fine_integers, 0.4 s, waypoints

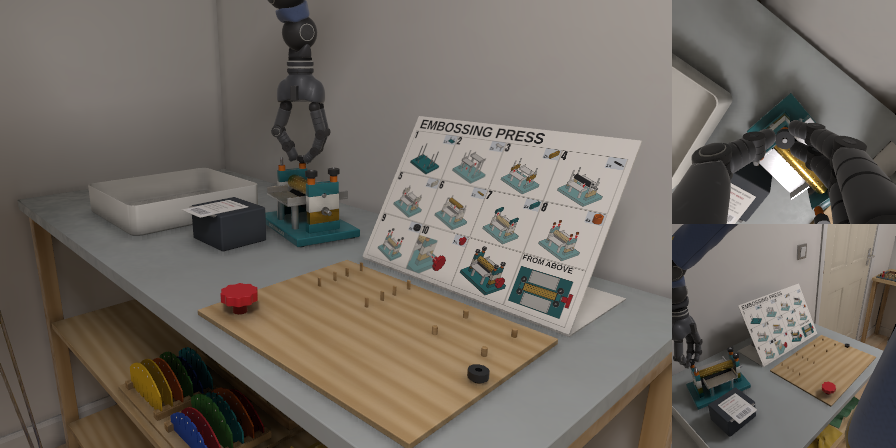R 838 105 162, 0 0 -100, 59 -81 0, 17, tips 0 -22 177, 15 15 179, -15 19 179. Base. Camera 107 -975 389, 58 76 -29, 79 -61 0
83767,10531,16239,29825,9780,60,1703,0,-2237,17733,1517,1489,17862,-1517,1942,17921,0,0,0

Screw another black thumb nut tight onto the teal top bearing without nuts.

83804,10659,16101,31215,-3521,22,5,0,-1122,17296,1517,752,17511,-1517,825,17527,-1,-1,-1
